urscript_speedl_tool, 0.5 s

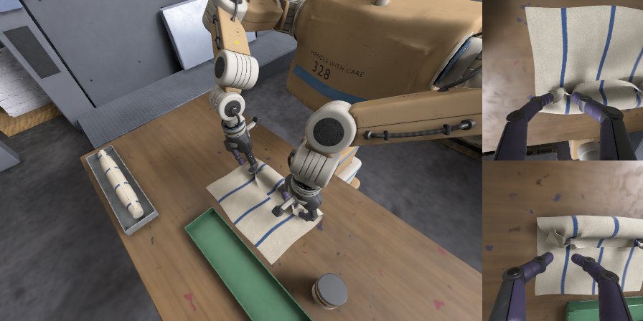R -16 531 417, 15 99 -1, 64 -10 -76, 28, tips 0 -23 146, 0 22 146. L 113 533 270, 1 99 15, -66 -10 75, 28, tips 0 23 146, 0 -22 147. Base. Camera 596, -4 77 63, 100 6 0

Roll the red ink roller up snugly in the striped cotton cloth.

speedl(in_tool([0.001, 0.000, -0.022, -0.01, -0.07, -0.01]), a=5) # right
rq_move(199) # right
set_thumb([0.000, 0.000, 0.000]) # right
set_index([0.000, 0.000, 0.000]) # right
speedl(in_tool([0.001, -0.001, -0.023, -0.01, 0.06, 0.01]), a=5) # left
rq_move(198) # left
set_thumb([0.000, 0.000, 0.000]) # left
set_index([0.000, 0.000, 0.000]) # left
set_base([0.000, 0.000, 0.000])
